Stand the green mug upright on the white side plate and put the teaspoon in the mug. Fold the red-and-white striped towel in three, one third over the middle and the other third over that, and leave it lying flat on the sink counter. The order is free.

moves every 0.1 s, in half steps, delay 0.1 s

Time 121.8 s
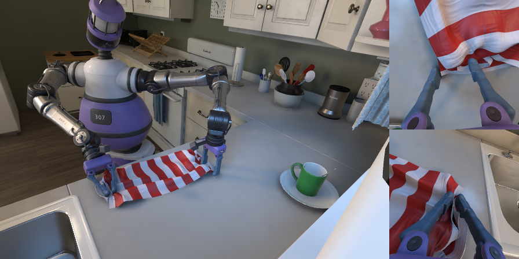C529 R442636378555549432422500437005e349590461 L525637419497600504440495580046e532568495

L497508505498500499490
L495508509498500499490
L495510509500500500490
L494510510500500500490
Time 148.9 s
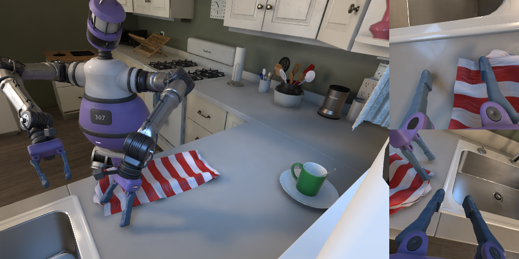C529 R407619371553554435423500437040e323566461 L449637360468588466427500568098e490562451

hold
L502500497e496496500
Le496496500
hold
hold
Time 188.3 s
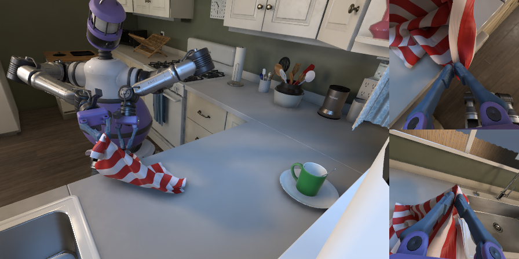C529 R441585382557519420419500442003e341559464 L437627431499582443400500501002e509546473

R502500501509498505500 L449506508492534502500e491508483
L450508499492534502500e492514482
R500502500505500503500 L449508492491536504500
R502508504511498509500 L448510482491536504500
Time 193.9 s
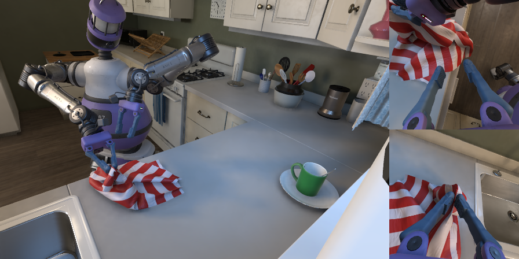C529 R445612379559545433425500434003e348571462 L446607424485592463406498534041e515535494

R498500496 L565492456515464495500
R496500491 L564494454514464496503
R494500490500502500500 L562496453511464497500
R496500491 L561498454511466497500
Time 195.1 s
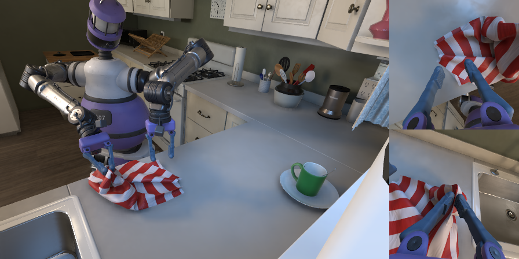C529 R443612377557545431423500436003e349571462 L483613394507599485410500457044e505541474

L532534456503472502500e494540462
L526526471502480501500
L512510484500490500500
hold
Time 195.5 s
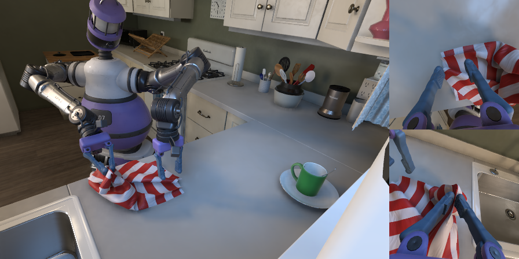C529 R443612377557545431423500437003e349571462 L489620386508599489420500441044e504547467

L500500500
hold
hold
hold
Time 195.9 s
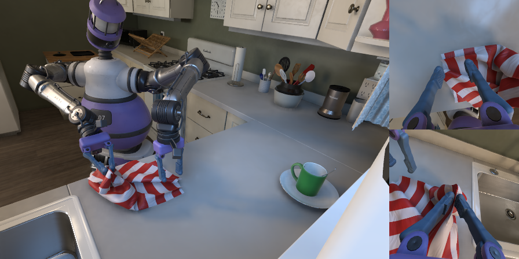C529 R443612377557545431423500437003e349571462 L489620385508599489420500440044e504547467

L499514502
L498532503
L498552503
L496560502
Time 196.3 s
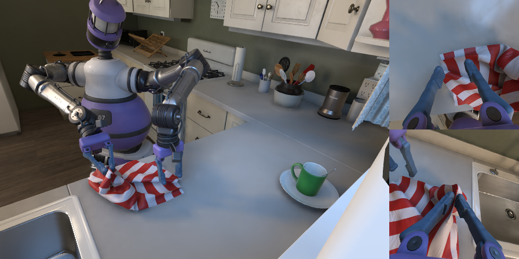C529 R443612377557545431423500437003e349571462 L489626386508599489420500440044e504549466

L497556505
L498544503
L499532502
L499522502
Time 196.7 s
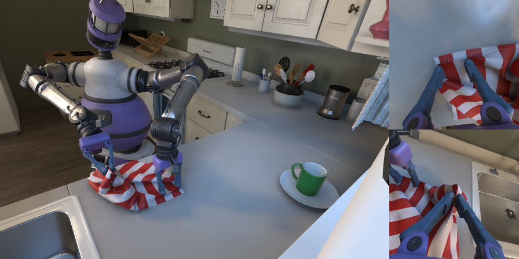C529 R443612377557545431423500437003e349571462 L488637386508599489420500440044e504552464

L499512502
L499508502500500500496
hold
hold
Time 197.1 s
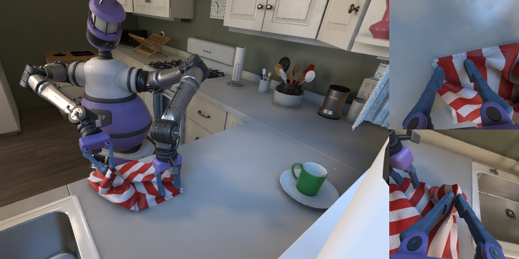C529 R443612377557544431423500437003e349571462 L488637387509599489420500440041e504553464

hold
L500508500500498500490
hold
L501508498499500502497
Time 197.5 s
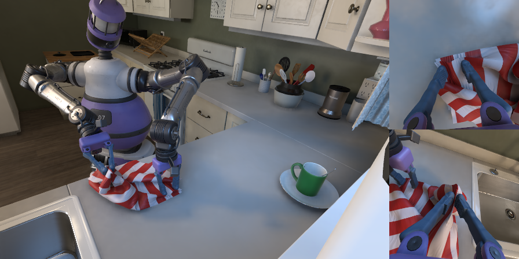C529 R443612377557544431423500437003e349571462 L488637387509599489420501440031e504552464

hold
L502508501502500501490
hold
hold
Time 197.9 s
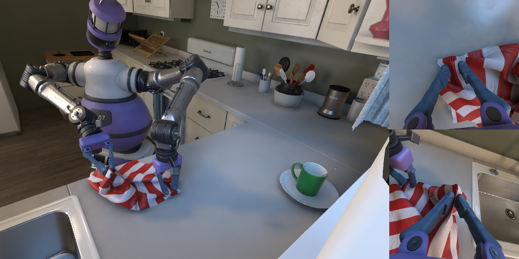C529 R443612377557544431423500437003e349571462 L488638387509599489420500440018e504553464

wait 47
L501508498500500500491
hold
hold
L500508500499500502497
L500506500
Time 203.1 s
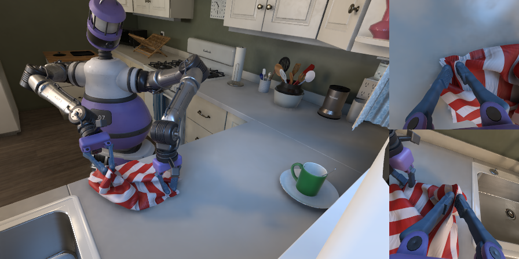C529 R443612377557544431423500437003e349571462 L488638387509599489420500440005e504553464

L500506500500500500505
L500506500500500500495
L500506500
L501508498
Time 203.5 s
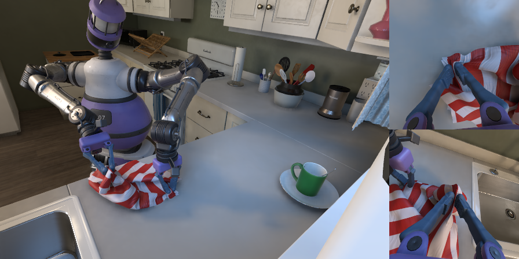C529 R443612377557544431423500437003e349571462 L488638387508599489420500440005e504553464

hold
hold
L500510500
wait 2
R500496500498500499500 L505490507
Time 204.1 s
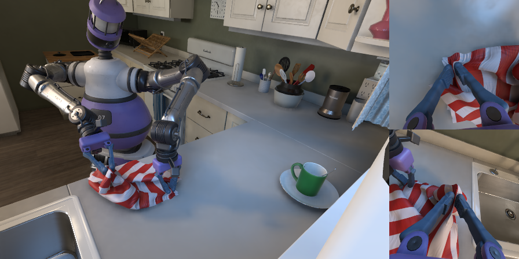C529 R443612377557544431423500437003e349571462 L488638386508599489420500440002e504553464

R502490501 L512470516498500499500
R501480505495500497500 L515438525495500497500
R500472507494500494500 L518414533494500494500
R499470506494500494500 L521408540494500494500
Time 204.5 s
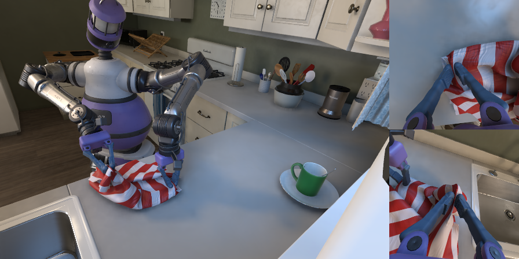C529 R444609378558542430423500437003e347569462 L491629391510599486420499440002e509547472

R499472506495500497500 L520410542494500494500
R502474508495500497500 L521414544494500494500
R502472508496500495500 L518414549493500492500
R502458513492500493500 L517416554492500491500
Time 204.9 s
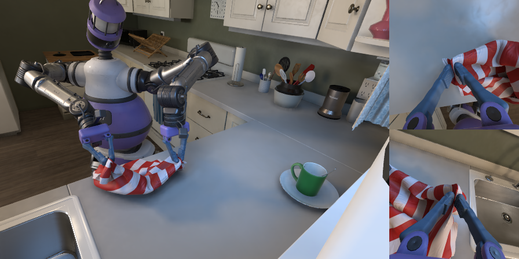C529 R444603379559537428422500437003e345567462 L495609400514597480420499440002e516541487

R502442517491500492500 L517416554489500491500e521478572
R503434523489500491500 L516418556489500491500
R501430522487500490500 L516416556488498489500
R501420526487500490500 L515416555488498489500
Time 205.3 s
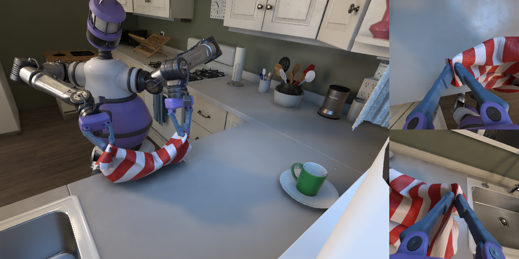C529 R444588384561526425422500437003e340564462 L499588414521593470420499440002e520538503

R500408528485500489500 L512414551490500490500
R498404531486500488500 L509412549488500489500
R495402529488500489500 L503410546485500489500
R494406527489500491500 L497410545485500489500
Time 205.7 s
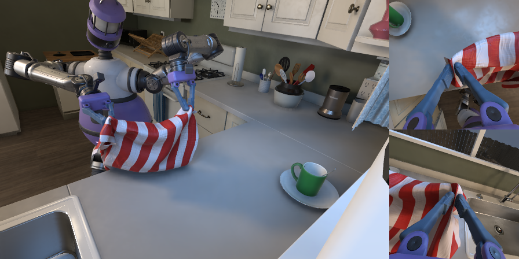C529 R444570390562515423422500437003e335557463 L501571423528588462420500440002e521536516

R492410526489500491500 L498408543485498489500
R494414527489498491500 L497408542486498488500
R491418523491500492500 L496412539486500488500
R493434519492500493500 L497430533489500491500
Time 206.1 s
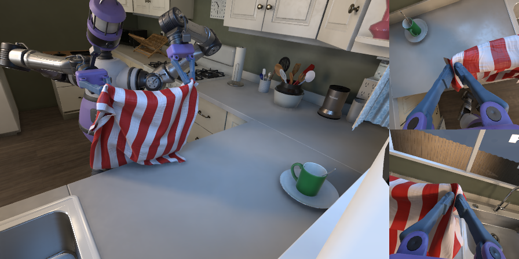C529 R442548396563504422422500437003e332550466 L500549434536580452420500440002e519532525

R498454515493500496500 L499452522491500495500
R500478504 L501478510
L502494501
hold
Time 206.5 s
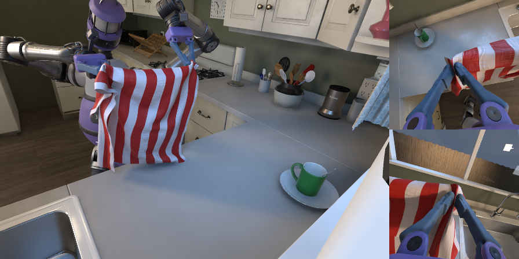C529 R441541398563501422422500437003e331548467 L500542437538577449420500440002e518531528

R500500500 L498500499
hold
hold
hold
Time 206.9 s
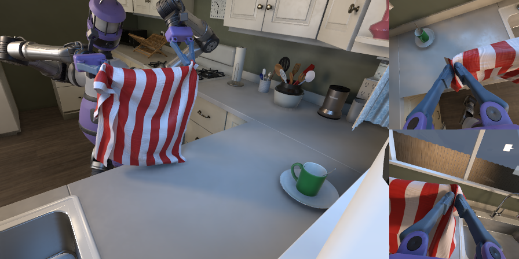C529 R441541398563500422422500437003e331548467 L500542437538577449420500440002e517531528

hold
hold
hold
hold
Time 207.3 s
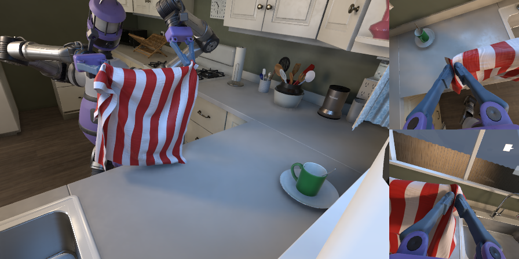C529 R441541398563500422422500437003e331548467 L500542437538577449420500440002e517531528

hold
hold
hold
hold
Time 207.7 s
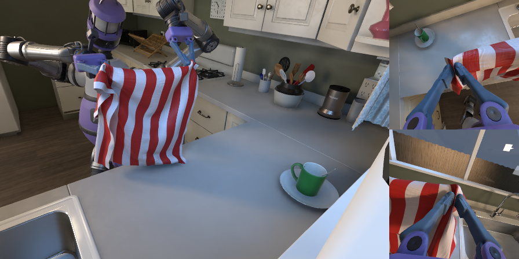C529 R441542398563500422422500437003e331548467 L500542437538577449420500440002e517531528

hold
hold
hold
hold
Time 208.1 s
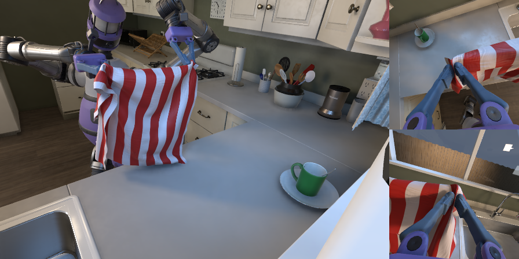C529 R441542398563500422422500437003e331548467 L500542437538577449420500440002e517531528

hold
hold
hold
hold
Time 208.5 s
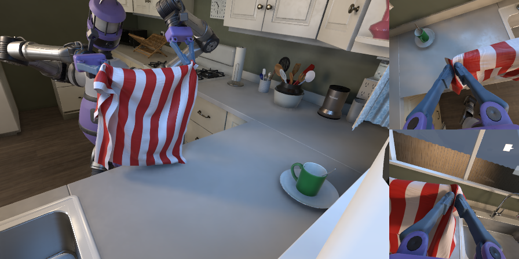C529 R441542398563500422422500437003e331548467 L500542437538577449420500440002e517531528

hold
hold
hold
hold
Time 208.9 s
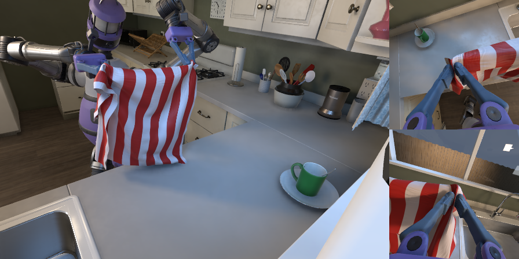C529 R441542398563500422422500437003e331548467 L500542437538577449420500440002e517531528

hold
hold
hold
hold
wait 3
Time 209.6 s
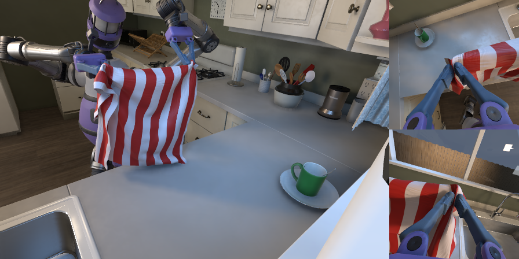C529 R441542398563500422422500437003e331548467 L500542437538577449420500440002e517531528

hold
hold
hold
hold
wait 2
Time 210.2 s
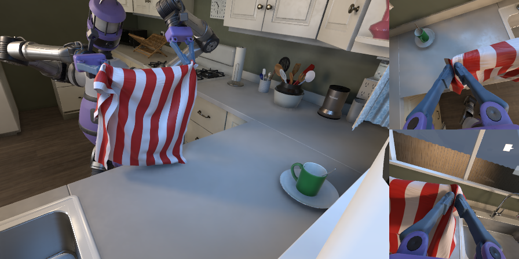C529 R441542398563500422422500437003e331548467 L500542437538577449420500440002e517531528

hold
hold
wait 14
R481498512502504501500 L484500512505500503500
R460496525503506502500 L465500524513500510500
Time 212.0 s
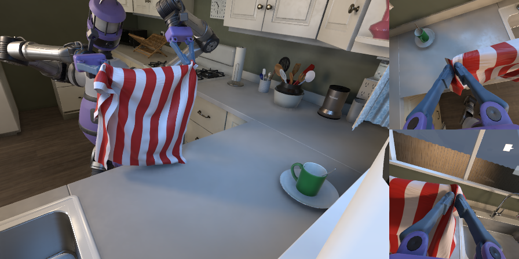C529 R440542399562501422422500438003e330547468 L498543438537578450420500440002e517530528

R437492540505510503500 L445496540521500515500
R423494550507514504500 L431496548527500521500
R418494554507516504500 L424498551529500522500
R417498551507516504500 L424502551531500523500
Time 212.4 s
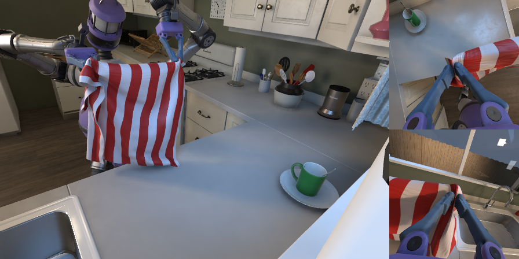C529 R422540411553506416415500447003e316540472 L482542449524592468420500440002e511525527

R424510548508516507500 L428514548531500523500
R432526542508516509500 L433530544531500523500e497498477
R448556530509514512500 L447556536529500522500e519518467
R462584517510514515500 L463582525527500521500e531528470
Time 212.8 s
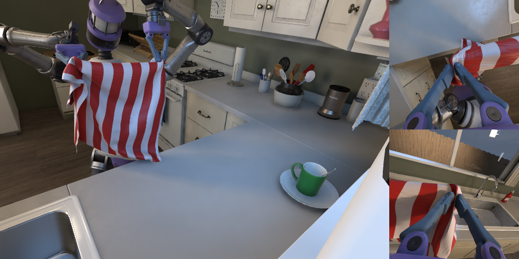C529 R409549419543515411410497456003e306537478 L469551458509599489420500440002e510524523

R477598508508512514500 L477600512522500517500
R489600503508510514500 L488606505518500513500
R493600500508508514500 L494606503516500512500
R495600497508508514500 L496608500514500512500
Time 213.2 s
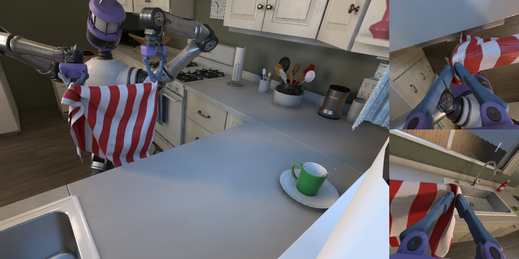C529 R406568420536523410408491461003e307541474 L466570459500600501420501440002e517531518

R500600496508508514500 L500604496512500511500
R508596491508506514500 L508600491511500509500
R517588482508502514500 L519592483509500505500
R527582474507498511500 L527582477
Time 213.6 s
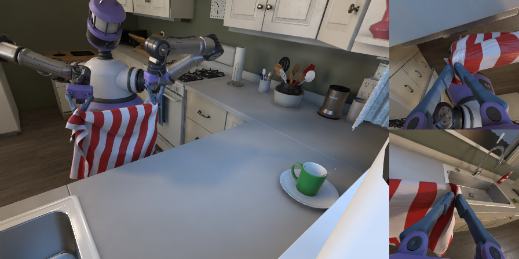C529 R408589418530532410408483464003e315547469 L467592457493599509420500440002e524540512

R534572469506496510500 L534572469
R538562466507494508500 L539564465
R541556466505494507500 L543558465497500498500
R542554464505492507500 L544552463495500497500
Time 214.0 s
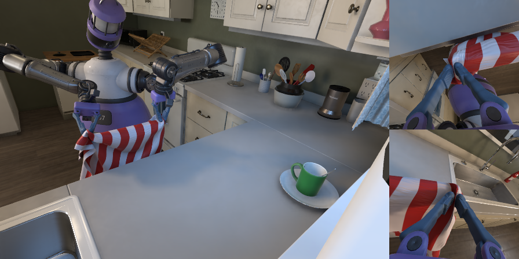C529 R416604410531538413411479459003e324555464 L476606449493599509420500440002e528548508

R543550462505492507500 L544550463494500494500
R543544462504492505500 L544546461492500493500
R543540462503490502500 L545540462491500492500
R543536462502490501500 L545536462489500491500
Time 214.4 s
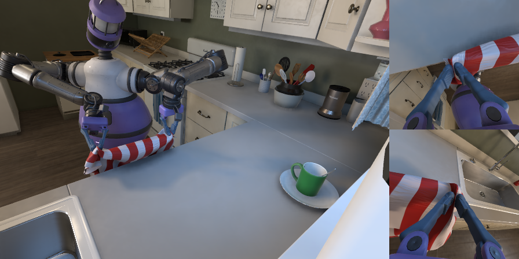C529 R426614402535542416415477453003e333563461 L485617441497600504420500440002e530553506

R544532461502490501500 L545534462489500491500
R543530462502490501500 L542530464489500491500
R533524471500492500500 L533522471491500492500
R524516479500494500500 L524514479491500495500
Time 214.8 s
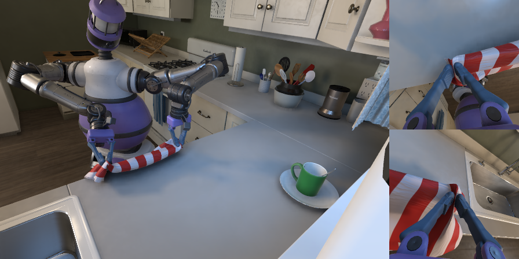C529 R435621395540543419418476447003e340570461 L494623433503600497420500440002e531555505

R511506488 L513508489495500497500
hold
hold
hold
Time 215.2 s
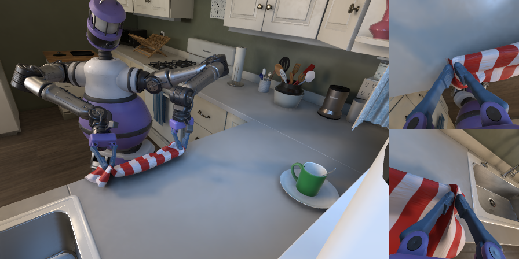C529 R436622393541543420419476446003e342571461 L496624432504600494420500440002e531556505

hold
hold
hold
hold
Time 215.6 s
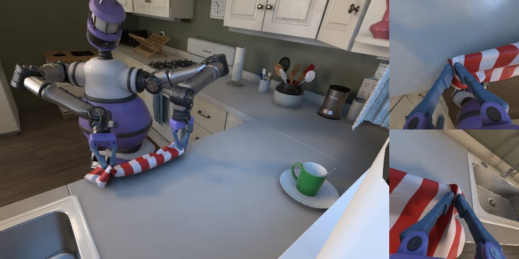C529 R436622393541543420419477446003e342571461 L496624432504600494420500440002e531556505

hold
hold
hold
hold
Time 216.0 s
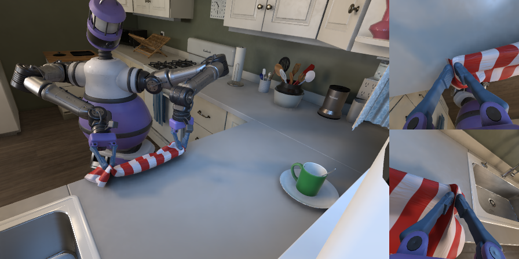C529 R436622393541543420419477446003e342571461 L496624432504600494420500440002e531556505

hold
hold
hold
hold
R506504494 L507504492500502500500
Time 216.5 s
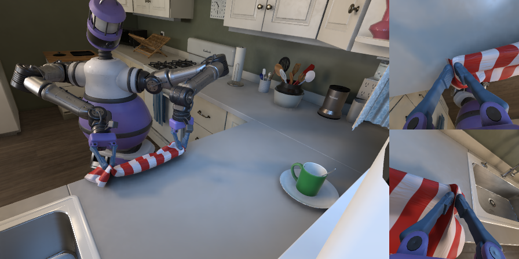C529 R436622393541543420419477446003e342571461 L496624432504600494420500440002e531556505

R514512487501502498500 L515508481498504499500
R523520481502502497500 L525514468498506499500
R527524477500504496500 L533516459498508499500
R527524477500504496500e531548502 L536516454497508498500
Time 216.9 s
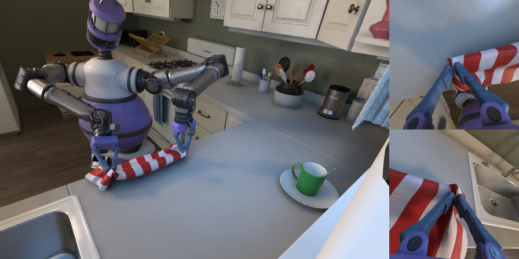C529 R440625390541543419418478447003e347576461 L500626427504600494418500443002e530557501

R524522479502504497500e526546503 L536516454497510498500
R516518484503502495500e520536502 L535516448497512498500
R513514489502502492500e511532502 L534516446497512498500
R511514493503502490500e506528501 L529514443497514498500
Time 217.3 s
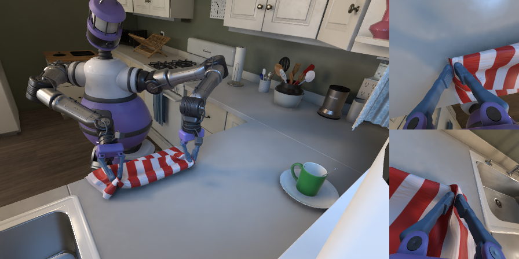C529 R444629386540543419416482449003e352585462 L508630416505600492414500450002e528556494

R507512492505502491500e503526502 L526510439497516498500
R506512494506502490500e502524501 L524508438497516498500
R506514494504502489500e503520502 L523506437496516500500
R507514495504502489500e505518503 L522508439496516500500
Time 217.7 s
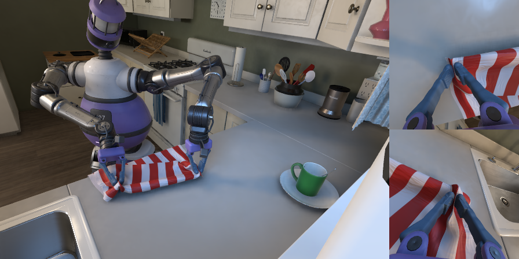C529 R446633384542543420414492450003e353590462 L514632401504599489408500462002e523556483

R507514495506502490500e505516503 L522508441497516498500
R506510494505502491500e505514503 L518506453497512498500
R504508498504502493500 L512504468498508499500
L507502483
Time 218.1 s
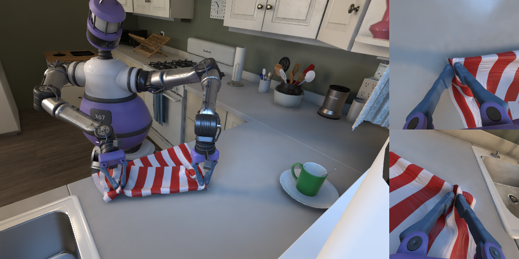C529 R447635384544543421413500451003e354593462 L518634391504599487404500471002e518558475

hold
L503500499
hold
hold
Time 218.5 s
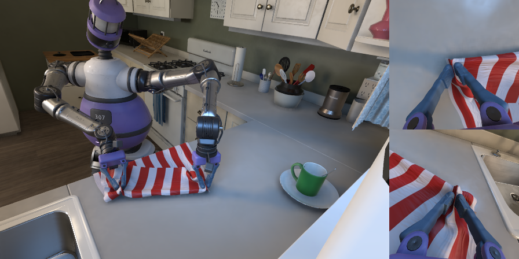C529 R448635384544543421413500451003e354593463 L518634390504599487404500471002e518558474

L500500500
hold
hold
hold
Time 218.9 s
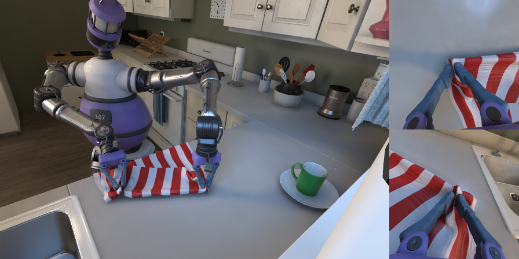C529 R448635384544543421413500451003e354593463 L518634390504599487404500471002e518558475

hold
hold
hold
hold
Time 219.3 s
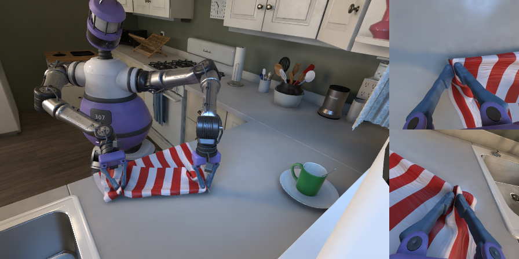C529 R448635384544543421413500451003e354593463 L518634390504599487404500471002e518558475

hold
hold
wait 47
L500488504503502502500
L498476511510504503500
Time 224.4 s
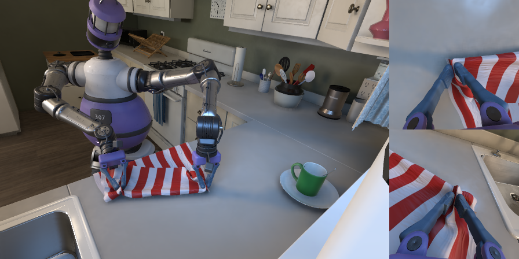C529 R448635384544543421413500451003e354593463 L518634390504599488404500471002e518558475

L495462520516504505500
L491456532520504505500
R498502499 L484466544519504504500
L479482552516504505500
